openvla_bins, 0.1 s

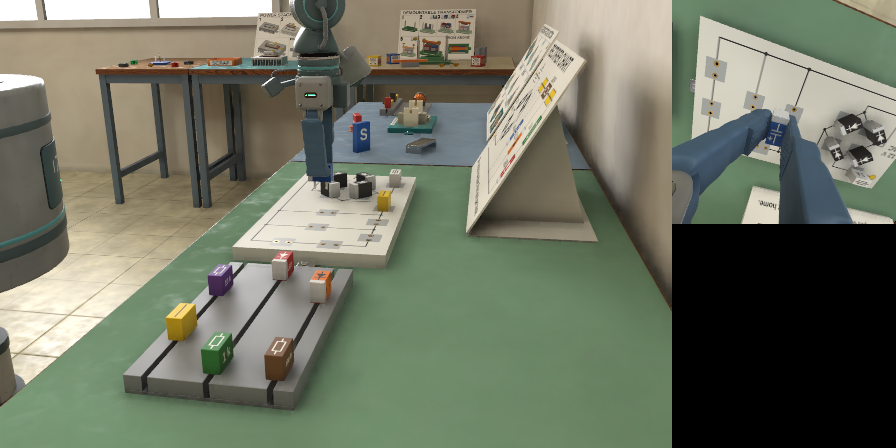R -22 -86 1066, 2 95 32, 18 -32 93, 17. Base. Camera 356, -2 -95 -32

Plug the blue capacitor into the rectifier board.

130 131 133 128 129 128 0 128 128 128
